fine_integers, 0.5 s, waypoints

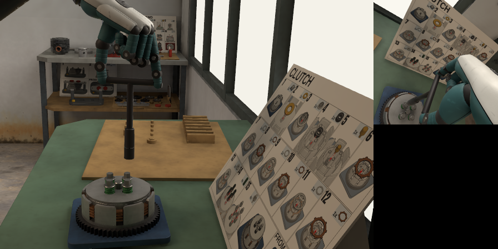R 567 -309 1050, 0 1 -100, 97 -24 0, 52, tips 14 3 124, 15 94 127, 6 45 63, -10 43 56, -22 41 51. Base. Camera 560 -1010 1175, 14 95 -28, 99 -14 4
56724,-30917,105044,-24713,-19277,-116,5156,1444,292,12447,1513,9362,12703,641,4535,6251,-973,4297,5570,-2160,4141,5099,0,0,0

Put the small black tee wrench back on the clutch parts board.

56845,-30841,105028,-24693,-19307,-99,3606,1585,1784,12446,1539,8235,12839,643,4544,6253,-984,4323,5546,-2100,4067,5157,931,1421,1653
